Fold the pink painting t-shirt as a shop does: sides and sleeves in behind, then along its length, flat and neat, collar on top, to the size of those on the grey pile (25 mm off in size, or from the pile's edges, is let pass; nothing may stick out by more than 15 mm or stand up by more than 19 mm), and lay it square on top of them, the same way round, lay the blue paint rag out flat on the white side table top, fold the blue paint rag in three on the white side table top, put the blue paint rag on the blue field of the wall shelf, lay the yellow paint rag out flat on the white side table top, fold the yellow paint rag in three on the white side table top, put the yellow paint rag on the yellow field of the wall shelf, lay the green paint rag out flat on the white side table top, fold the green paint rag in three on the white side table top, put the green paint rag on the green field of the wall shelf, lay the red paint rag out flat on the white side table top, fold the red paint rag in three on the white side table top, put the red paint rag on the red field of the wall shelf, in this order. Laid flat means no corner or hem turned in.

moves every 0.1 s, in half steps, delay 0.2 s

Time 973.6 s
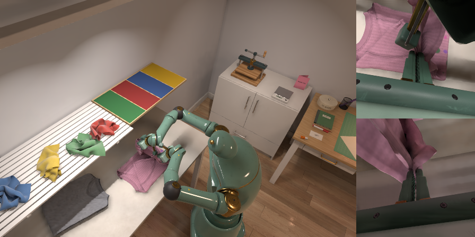C544 R462832523445571544442505419005e527794563 L498832498448575541559496581003e519776405

R471540464499500491500 L473542460502500492500
R471542464499500491500 L471542461502500492500
R473544468498500489500 L473544465500500493500
R475548471497500488500 L475546468500500493500
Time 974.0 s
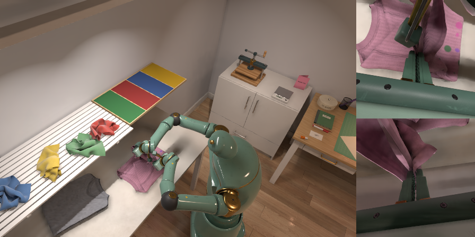C544 R454843514451575544442509419005e521801549 L490842489453578542559491581003e517786394

R478550472497500488500 L476548473501500490500
R478552472496500486500 L478550476500502488500
R479554473496500486500 L478552476500502488500
R481550477496502486500 L480550475499500491500
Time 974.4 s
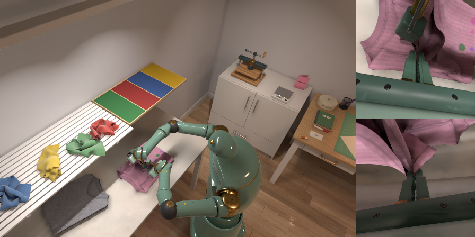C544 R449852509458580543442513419005e519805540 L485852483458580542558488580003e516792390

R486538481497502488500 L485542479500500493500
R490524487497500492500 L490528485500500496500
R494512494 L496514493501500497500
hold
